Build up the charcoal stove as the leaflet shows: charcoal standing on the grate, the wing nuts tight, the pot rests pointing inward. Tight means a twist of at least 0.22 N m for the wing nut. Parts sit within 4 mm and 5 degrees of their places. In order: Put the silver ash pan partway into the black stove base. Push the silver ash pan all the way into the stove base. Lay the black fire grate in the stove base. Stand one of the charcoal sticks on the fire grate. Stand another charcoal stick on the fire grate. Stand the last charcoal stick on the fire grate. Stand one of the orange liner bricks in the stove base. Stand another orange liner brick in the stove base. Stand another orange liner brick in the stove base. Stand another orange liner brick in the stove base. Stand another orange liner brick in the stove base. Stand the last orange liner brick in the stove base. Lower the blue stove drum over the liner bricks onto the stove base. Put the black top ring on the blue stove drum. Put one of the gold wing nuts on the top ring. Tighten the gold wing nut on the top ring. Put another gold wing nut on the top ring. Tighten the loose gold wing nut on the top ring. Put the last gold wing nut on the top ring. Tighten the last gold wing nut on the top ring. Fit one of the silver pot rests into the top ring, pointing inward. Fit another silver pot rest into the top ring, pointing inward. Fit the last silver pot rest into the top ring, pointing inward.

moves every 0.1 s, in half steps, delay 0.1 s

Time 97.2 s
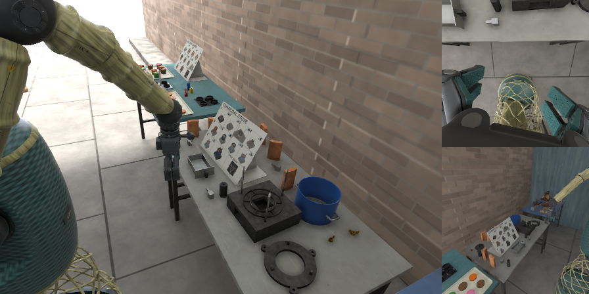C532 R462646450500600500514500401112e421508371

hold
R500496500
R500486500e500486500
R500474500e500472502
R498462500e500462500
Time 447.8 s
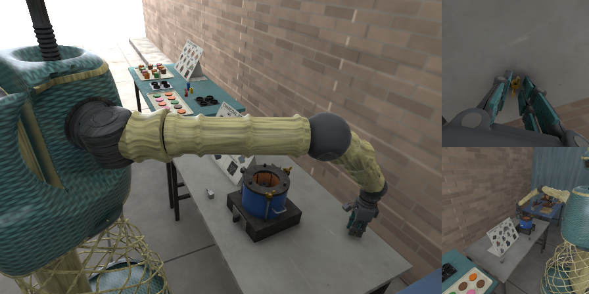C532 R644709442500600500523500597024e565574394

hold
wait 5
R500498502500500500476
hold
hold
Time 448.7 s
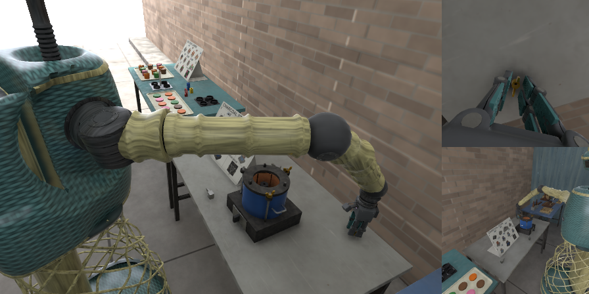C532 R644709442500600500523500597018e565574394

hold
R498498500
hold
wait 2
R494480500500498500500
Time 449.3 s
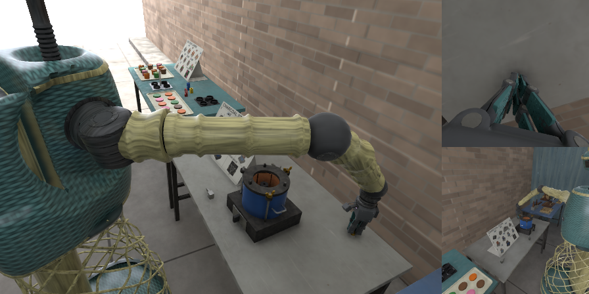C532 R644709442500600500523500597003e565574394

R488458502500496500500
R468440508500488500500
R444432511500480500500
R422424517500472500500
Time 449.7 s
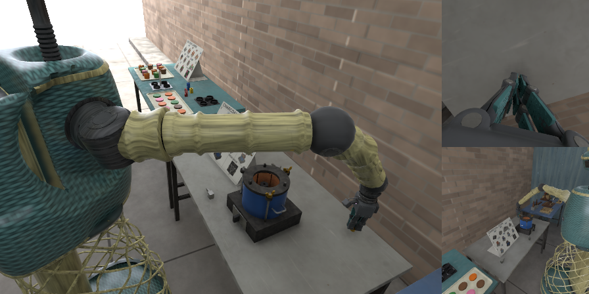C532 R641702443501600500519500598003e564567390

R408420521498464502500e479426448
R402418523498462502500
R402420523498462502500
R406424521498462502500
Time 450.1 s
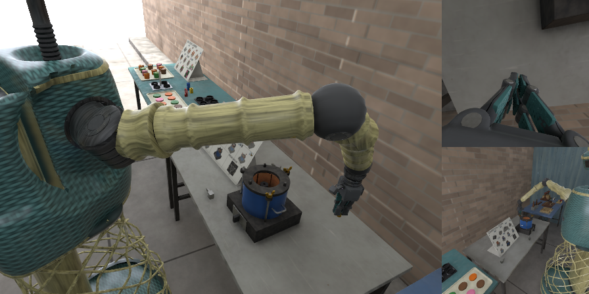C532 R620683447502600501491499600003e558546376

R406424521498462502500
R406424521498464504500e473454458
R404420523498462502500
R404420523498462502500
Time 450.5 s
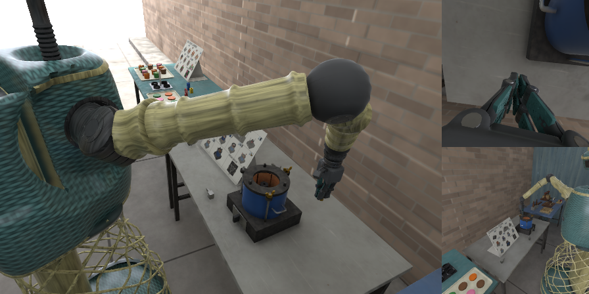C532 R600667452501600500463500593003e552534367

R402420523498462502500
R398428525498460502500e472464472
R394444525500458502500
R388468526498454502500
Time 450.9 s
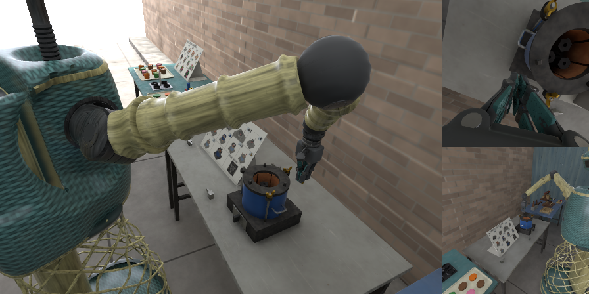C532 R581652456502600500441501581003e547526362

R382490528498452502500e494480512
R378500530498452502500e500486518
R380502526500454502500
R390502524500456502500
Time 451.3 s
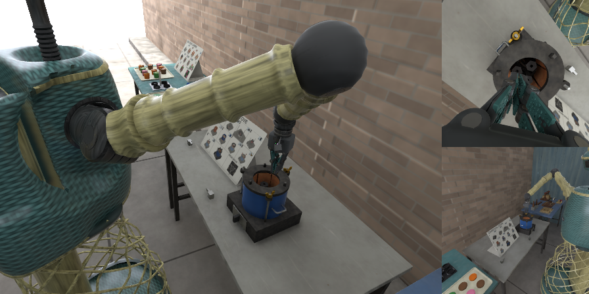C532 R556648462502600500417501555003e544521364

R402502523500460502500e504488534
R416504519500468504500
R436506513500476502500
R456508509500482502500
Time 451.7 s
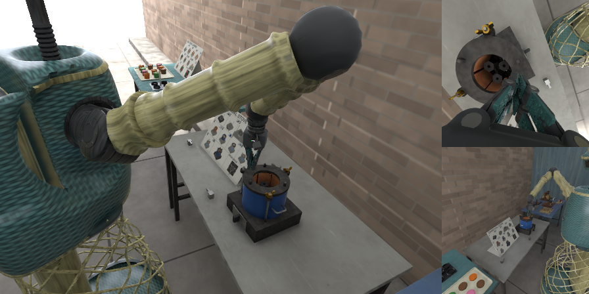C532 R532649467501600500404501527003e544517374

R474508508500488502500
R486506504
R494502502
R498500500
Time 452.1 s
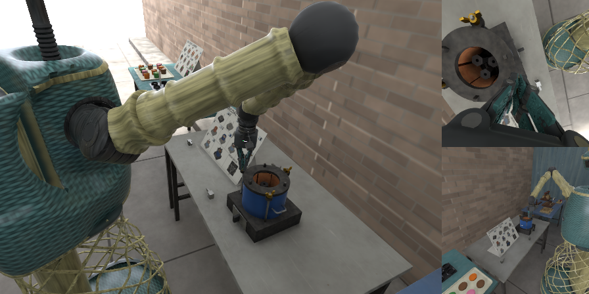C532 R527650468500600500402500519003e545516377

hold
hold
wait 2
R504500518
R505500538502500500500
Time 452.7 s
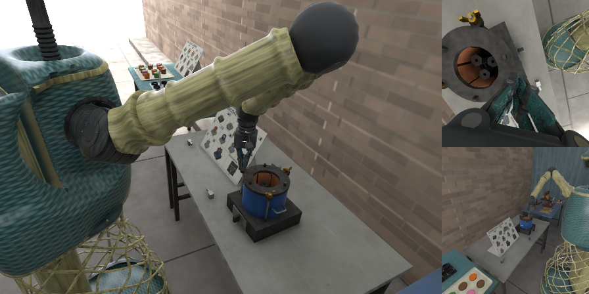C532 R527650468500600500402500520003e545517377

R507502548e507502544
R509506548e509506544
R506512530e508508534
R502518512e508508518
